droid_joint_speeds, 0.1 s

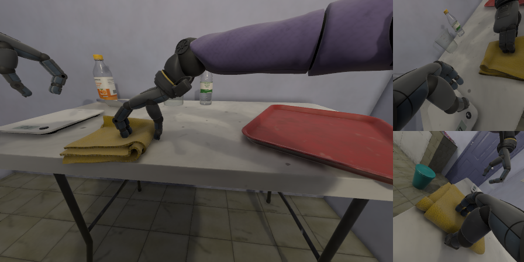R joints 94 -6 -86 57 107 -51 -45, 555 172 23, -1 15 -99, -12 98 15, 56, tips 17 5 105, 26 76 107, 7 76 107. L joints 90 81 -66 109 87 -62 5, 558 401 122, 0 0 -100, -92 39 0, 30, tips 17 -17 105, 26 -63 106, 7 -63 106. Torso joints 158. Head 6 24. Camera 281 11 158, 91 9 -41, 10 -99 0

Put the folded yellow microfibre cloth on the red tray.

[-0.01, -0.03, 0.00, -0.03, -0.01, 0.00, 0.00, 0.43, 0.000, 0.012, 0.000, 0.000, -0.018, 0.000, 0.000, -0.018, 0.000, 0.00, 0.00, 0.00, 0.00, 0.00, 0.00, 0.00, 0.63, 0.000, 0.000, 0.000, 0.000, 0.000, 0.000, 0.000, 0.000, 0.000, 0.000, 0.00, 0.00]
